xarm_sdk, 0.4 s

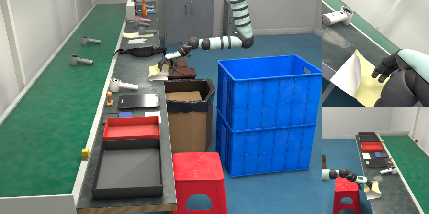R 388 17 35, 30 0 -95, 95 1 30, 58, tips 15 11 124, 24 83 125, 5 84 125, -14 84 122, -36 84 110. Base. Camera 463 2209 792, -1 -91 -42, -100 3 -4
arm.set_servo_cartesian([388.0, 17.5, 35.0, 162.5, 0.1, 90.4])
arm.set_gripper_position(514)
arm.move_thumb(14.9, 10.6, 124.5)
arm.move_index(23.8, 83.4, 125.5)
arm.move_middle(5.0, 83.9, 124.9)
arm.move_ring(-14.1, 83.7, 122.0)
arm.move_little(-35.7, 83.6, 109.6)
base.move(0.0, 0.0, 0.0)

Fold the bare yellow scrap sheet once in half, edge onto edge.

arm.set_servo_cartesian([391.0, 17.3, 10.6, 145.7, 0.0, 90.1])
arm.set_gripper_position(516)
arm.move_thumb(15.0, 10.7, 124.5)
arm.move_index(23.8, 83.3, 126.1)
arm.move_middle(5.0, 84.3, 124.8)
arm.move_ring(-13.9, 83.8, 122.0)
arm.move_little(-35.3, 83.7, 109.6)
base.move(0.0, -0.2, 0.0)
